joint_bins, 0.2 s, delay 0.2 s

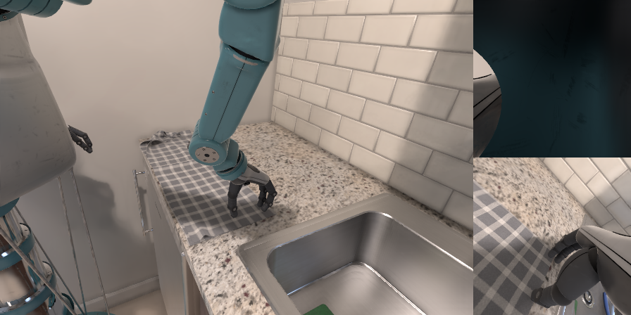R joints -7 99 -60 121 -7 -48 139, 225 -518 949, 0 1 -100, 73 -69 -1, 60, tips 15 9 124, 21 84 125, 4 84 125. L joints -10 30 -48 133 -4 -57 19, 251 46 963, 14 -11 -98, -76 63 -18, 96, tips 15 12 123, 21 -106 124, 4 -106 125. Torso joints 476. Camera -243 -619 1324, 85 25 -46, 30 -95 5

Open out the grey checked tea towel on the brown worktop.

128 124 128 124 127 129 127 159 128 128 128 128 128 128 128 128 128 128 128 128 128 128 128 128 255 128 128 128 128 128 128 128 128 128 128
